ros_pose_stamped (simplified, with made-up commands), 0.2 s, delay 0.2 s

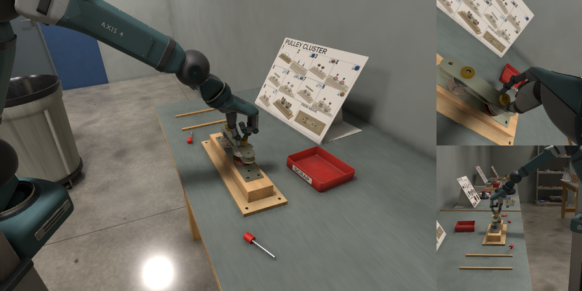R 323 -507 132, 0 0 -100, 43 -90 0, 2, tips 1 35 124, 29 60 125, 7 44 71. Base. Camera -323 -593 505, 84 20 -51, 19 -98 -7
pose: {position: {x: 0.3225, y: -0.5066, z: 0.1322}, orientation: {x: 0.975, y: 0.223, z: 0.001, w: 0.000}}
gripper: {position: 0.0022}
thumb: {thumb_x: 0.0013, thumb_y: 0.0349, thumb_z: 0.1242}
index: {index_x: 0.0294, index_y: 0.0601, index_z: 0.1253}
middle: {middle_x: 0.0068, middle_y: 0.0441, middle_z: 0.0706}
base: {forward: 0.0000, left: 0.0000, turn_left: 0.000}

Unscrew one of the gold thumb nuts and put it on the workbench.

pose: {position: {x: 0.3227, y: -0.5069, z: 0.1317}, orientation: {x: 0.975, y: 0.223, z: 0.001, w: 0.000}}
gripper: {position: 0.0155}
thumb: {thumb_x: 0.0110, thumb_y: 0.0256, thumb_z: 0.1242}
index: {index_x: 0.0194, index_y: 0.0698, index_z: 0.1252}
middle: {middle_x: 0.0067, middle_y: 0.0441, middle_z: 0.0703}
